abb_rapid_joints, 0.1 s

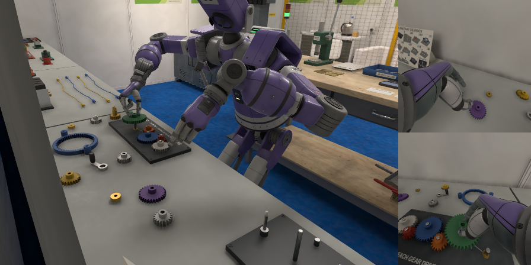R joints 108 82 -96 133 -127 35 -99, 449 -180 84, 3 55 -83, 100 -6 0, 9, tips 15 30 125, 16 63 126, 7 44 63, -10 43 56. L joints 62 69 -17 123 52 -77 89, 538 303 193, 36 -43 -82, -77 -64 0, 22, tips 15 -21 124, 15 -73 125, 7 -43 74, -10 -40 66. Torso joints 403. Camera 898 915 539, -53 -74 -42, -82 58 1
T_ROB_R: MoveAbsJ [108.2,82.1,-96.2,132.6,-127.3,34.8,-98.5], vmax, fine, tool0;
T_ROB_R: g_MoveTo 8.9;
T_ROB_R: Set_thumb [15.3,30.0,124.8];
T_ROB_R: Set_index [16.0,63.3,125.7];
T_ROB_R: Set_middle [6.9,44.4,62.9];
T_ROB_R: Set_ring [-10.0,43.4,55.5];
T_ROB_L: MoveAbsJ [61.9,69.1,-17.5,122.8,51.9,-76.8,89.1], vmax, fine, tool0;
T_ROB_L: g_MoveTo 22.4;
T_ROB_L: Set_thumb [15.0,-20.7,124.0];
T_ROB_L: Set_index [15.3,-73.2,125.4];
T_ROB_L: Set_middle [6.6,-43.1,74.4];
T_ROB_L: Set_ring [-10.1,-40.4,66.0];
Set_torso [403.0];

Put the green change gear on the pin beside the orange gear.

T_ROB_R: MoveAbsJ [108.0,81.6,-96.1,132.9,-128.5,36.1,-97.1], vmax, fine, tool0;
T_ROB_R: g_MoveTo 0.0;
T_ROB_R: Set_thumb [17.5,45.9,120.4];
T_ROB_R: Set_index [18.1,47.4,120.7];
T_ROB_R: Set_middle [6.9,44.0,63.2];
T_ROB_R: Set_ring [-10.0,43.5,55.6];
T_ROB_L: g_MoveTo 22.7;
T_ROB_L: Set_thumb [15.2,-21.3,124.0];
T_ROB_L: Set_index [15.4,-72.5,125.4];
T_ROB_L: Set_middle [6.6,-43.2,74.5];
T_ROB_L: Set_ring [-10.0,-40.3,65.3];
